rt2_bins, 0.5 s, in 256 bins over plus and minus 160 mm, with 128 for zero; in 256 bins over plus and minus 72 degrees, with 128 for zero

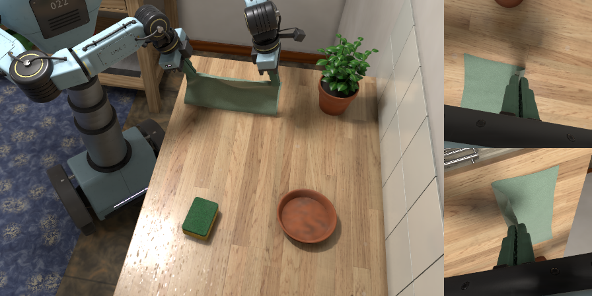R 383 232 1037, 14 39 -91, -71 68 18, 2. L 549 406 1038, 20 18 -96, 70 -71 2, 2. Camera 1149 -194 1877, -48 33 -81, 57 82 0

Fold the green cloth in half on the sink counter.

0 114 142 119 133 128 128 255 114 142 119 127 129 128 255
